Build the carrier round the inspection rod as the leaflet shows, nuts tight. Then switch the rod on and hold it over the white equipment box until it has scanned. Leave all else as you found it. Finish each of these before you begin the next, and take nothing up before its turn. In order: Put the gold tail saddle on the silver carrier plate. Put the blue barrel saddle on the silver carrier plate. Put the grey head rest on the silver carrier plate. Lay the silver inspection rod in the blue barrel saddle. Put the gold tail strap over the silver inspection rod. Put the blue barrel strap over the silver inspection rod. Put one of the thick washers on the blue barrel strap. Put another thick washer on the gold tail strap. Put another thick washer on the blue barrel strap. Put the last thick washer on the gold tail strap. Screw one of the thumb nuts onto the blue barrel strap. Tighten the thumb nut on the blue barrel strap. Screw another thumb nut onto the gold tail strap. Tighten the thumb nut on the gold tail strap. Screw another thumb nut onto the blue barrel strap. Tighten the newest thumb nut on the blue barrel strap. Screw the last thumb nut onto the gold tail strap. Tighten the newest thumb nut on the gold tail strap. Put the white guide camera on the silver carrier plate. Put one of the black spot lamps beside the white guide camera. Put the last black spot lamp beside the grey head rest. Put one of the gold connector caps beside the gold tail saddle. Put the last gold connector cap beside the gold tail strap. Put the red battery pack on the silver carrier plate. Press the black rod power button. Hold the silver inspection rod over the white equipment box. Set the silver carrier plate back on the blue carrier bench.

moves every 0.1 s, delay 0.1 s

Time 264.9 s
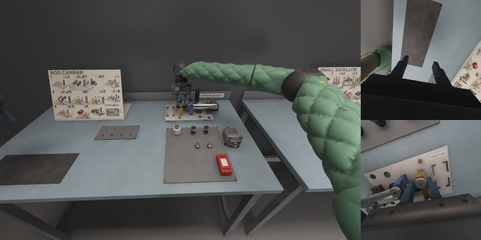C538 R501617433500600500400500492033e605551359 L341586343500600500493500600062e306552223 E500538

R501498499501445500500
R501497499501461500500
R501499499500484500500
R501499499
hold
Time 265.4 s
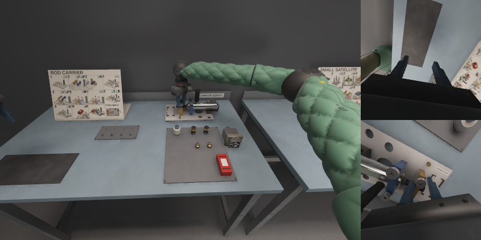C538 R501617433500600500427500432033e605551359 L341586343500600500493500600062e306552223 E500538

R501498499500500500467
R501498499500499500500
R501498499500498500500
R501498499500513500500
R501499499500536500500
R501499499500550500500
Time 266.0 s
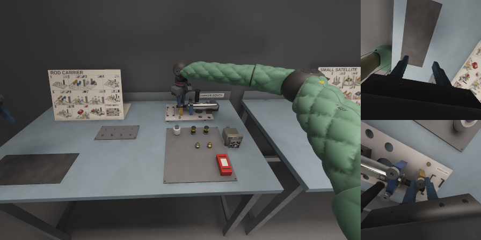C538 R501617433500600500423500436023e605551359 L341586343500600500493500600062e306552223 E500538

R501499499500552500500
R501499499500554500500
R501499499500554500500e493500502
R501499499500553500500
R501499499500553500500
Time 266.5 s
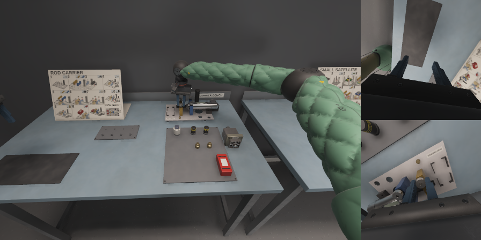C538 R501617433500600500404500529023e604551359 L341586343500600500493500600062e306552223 E500538

R501499499500554500500
R501499499500554500500e493499502
R501499499500553500500
R501499499500553500500
R501499499500553500500
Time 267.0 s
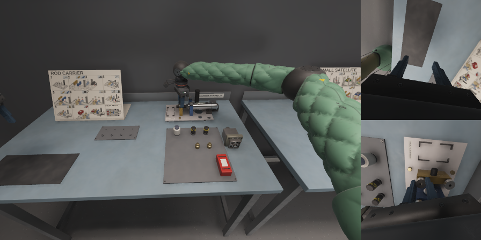C538 R501618433500600500474500596023e604550360 L341586343500600500493500600062e306552223 E500538

R501499499500554500500e492497502
R501499499500553500500
R501499499500553500500
R501499499500552500500
R501499499501553500500
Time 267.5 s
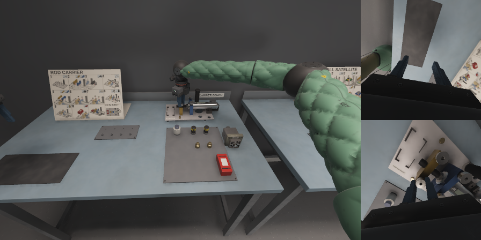C538 R501617433500600500567500574023e604547359 L341586343500600500493500600062e306552223 E500538

R501499499501554500500
R501499499500555500500
R501499499500554500500e491499503
R501499499500552500500
R501499499500553500500
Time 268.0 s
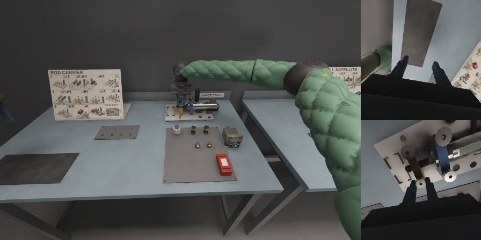C538 R501617433500600500598500483023e604545359 L341586343500600500493500600062e306552223 E500538

R501499499500554500500e492498502
R501499499500554500500
R501499499500553500500
R501499499500554500500
R501499499500554500500e491495502
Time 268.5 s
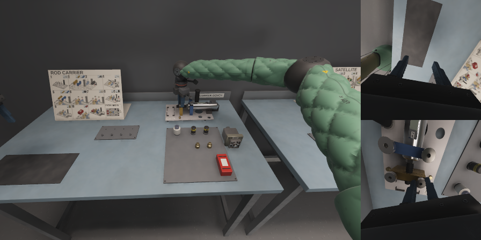C538 R501617433500600500539500408023e603542359 L341586343500600500493500600062e306552223 E500538

R501499499500548500510
R501499499500526500500
R501499499500501500500
R501498499501474500500
R501498499501453500500
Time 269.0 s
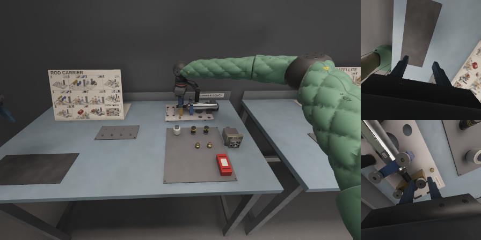C538 R501618433500600500479500402033e603540359 L341586343500600500493500600062e306552223 E500538

R501498499500445500500
R501498499500445500500
R501499499500446500500
R501499498500444500500
R501498499500444500500e493508503
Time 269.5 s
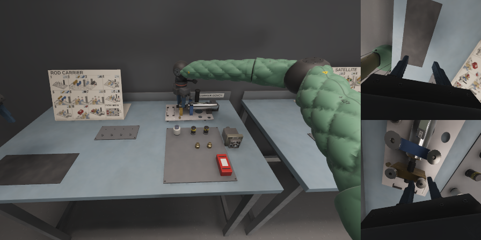C538 R501618433500600500568500427033e603544359 L341586343500600500493500600062e306552223 E500538

R501498499500444500500
R501498499500446500500
R501499499500444500500
R502499499501445500500e495506502
R501499499500445500500
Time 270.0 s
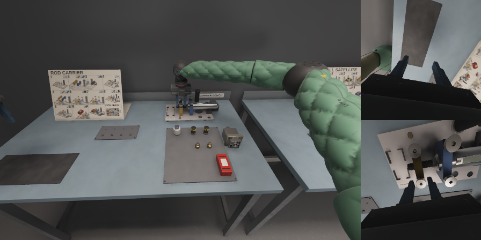C538 R501617433500600500598500522033e604547359 L341586343500600500493500600062e306552223 E500538

R501498499500445500500
R501499498500444500500
R501498499500445501500
R501498499500445501500
R501498499500445500500e492505503
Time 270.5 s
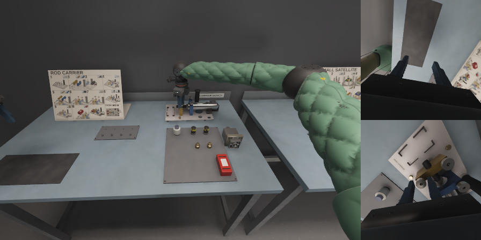C538 R501618433500600500530500596033e604549359 L341586343500600500493500600062e306552223 E500538

R501499499500446500500
R501498499500444500500
R502499499500445500500
R501499499501444500500
R501499499501445500500e492503503
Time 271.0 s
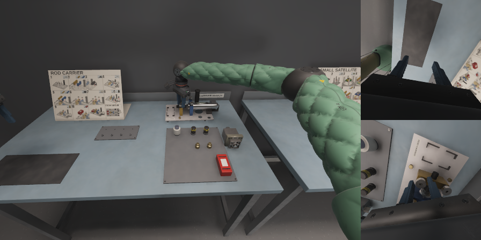C538 R501618433500600500433500574033e605551359 L341586343500600500493500600062e306552222 E500538

R501498499500444500500
R501497499500445500500
R501498498500446500500
R501499499500446500500
R501499499500445500500
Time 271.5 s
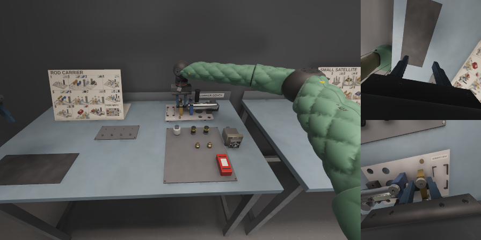C538 R501617433500600500402500480033e605551359 L341586343500600500493500600062e306552223 E500538

R501499499500463500500
R501498499500486500500
hold
hold
R501499499501498500467
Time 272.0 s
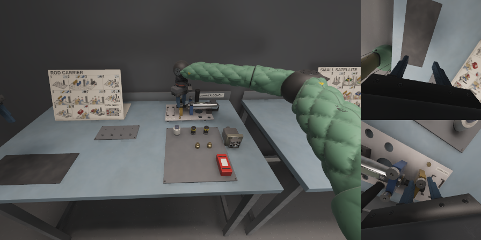C538 R501617433500600500427499432033e605553359 L341586343500600500493500600062e306552223 E500538

R501499499501500500500
R501498499500520500500e491498503
R501498499500542500500
R501498499500552500500
R501498499500553500500
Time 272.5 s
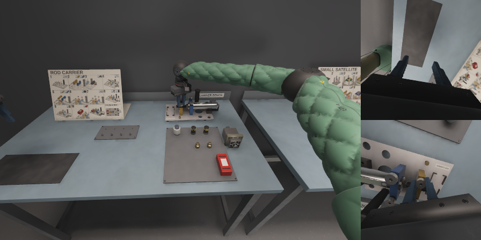C538 R501617433500600500410500456022e605551359 L341586343500600500493500600062e306552223 E500538

R501498499500553500500
R501498499500554500500
R501498499500553500500e491498503
R501498499500553500500
R501498499500554500500
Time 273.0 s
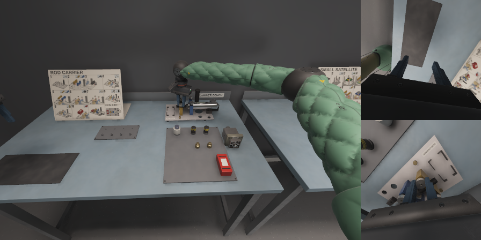C538 R501617433500600500415500552022e604550359 L341586343500600500493500600062e306552223 E500538

R501498499500554500500
R501498499500553500500
R501498499500554500500
R501498499500554500500e492497502
R501498499500554500500
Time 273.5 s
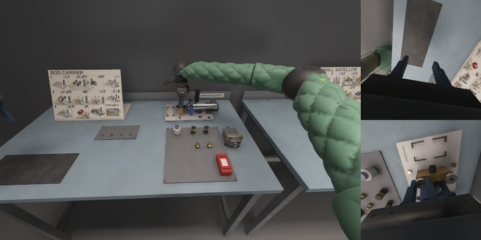C538 R501618433500600500498500600022e604549359 L341586343500600500493500600062e306552223 E500538

R501498499500553500500
R501498499500554500500
R501498499501555500500
R501498499501553500500
R501498499500554500500
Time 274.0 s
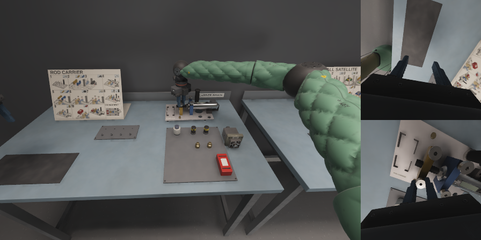C538 R501617433500600500584500555022e604547359 L341585343500600500493500600062e306552223 E500538

R501498499500554500500e491498503
R501498499500554500500
R501498499500553500500
R501498499500554500500
R501498499500553500500e492498502
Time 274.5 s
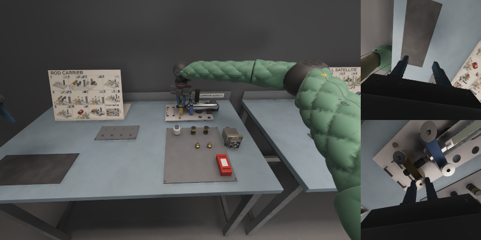C538 R501618433500600500591500458022e604545359 L341586343500600500493500600062e306552223 E500538

R501498499500554500500
R501499499500554500500
R501499499500554500500
R501499499500554500500e490497503
R501499499500543500511
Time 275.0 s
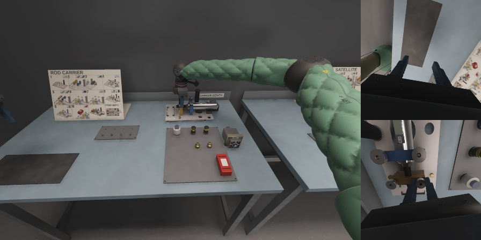C538 R501618433500600500513500401022e603542359 L341586343500600500493500600062e306552223 E500538

hold
R501498499500492500500
R501498499500466500500
R501498499500450500500
R501498499500445500500
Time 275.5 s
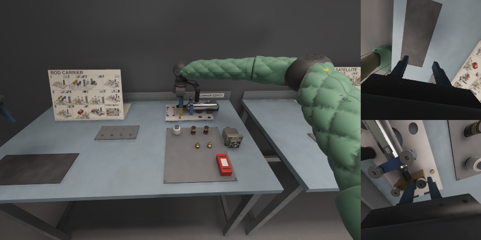C538 R501618433500600500499500400033e603541359 L341586343500600500493500600062e306552223 E500538

R501498498501445500500
R501499498501445500500e494508503
R501499499500446500500
R501498499500445500500
R501499499500444500500
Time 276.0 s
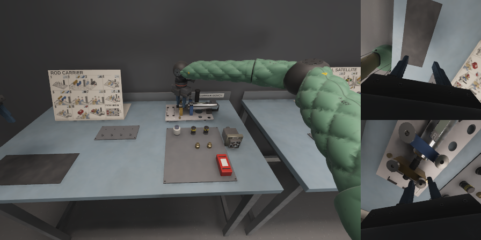C538 R501618433500600500585500447033e604545359 L341586343500600500493500600062e306552223 E500538

R501499499500444500500e492505503
R501499499500445500500
R501497499500445500500
R502498499500444500500
R501499499500446500500
